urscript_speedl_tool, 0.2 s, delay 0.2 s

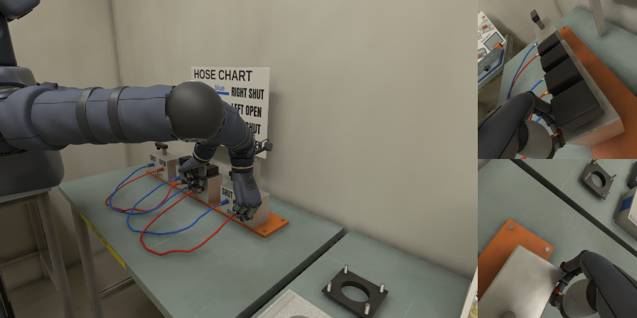R 10 398 719, -34 87 37, 53 50 -69, 5, tips 12 37 124, 24 58 126, 6 57 126, -10 42 56, -22 42 51. L -138 397 869, 7 100 -4, 77 -8 -63, 5, tips 13 -37 124, 25 -57 126, 7 -57 126, -10 -43 56, -22 -41 51. Base. Camera 465, 0 31 95, 100 -1 0

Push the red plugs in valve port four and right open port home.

speedl(in_tool([-0.006, 0.002, -0.003, 0.00, 0.00, 0.00]), a=5) # right
rq_move(255) # right
set_thumb([-0.002, -0.005, 0.005]) # right
set_index([0.000, 0.000, 0.000]) # right
set_middle([0.000, 0.000, 0.000]) # right
set_ring([-0.005, 0.004, -0.004]) # right
set_little([0.000, 0.000, 0.000]) # right
speedl(in_tool([-0.006, -0.004, -0.001, 0.00, 0.00, 0.00]), a=5) # left
rq_move(255) # left
set_thumb([0.000, 0.000, 0.000]) # left
set_index([0.000, 0.000, 0.000]) # left
set_middle([0.000, 0.000, 0.000]) # left
set_ring([0.000, 0.000, 0.000]) # left
set_little([0.000, 0.000, 0.000]) # left
set_base([0.000, 0.000, 0.00])
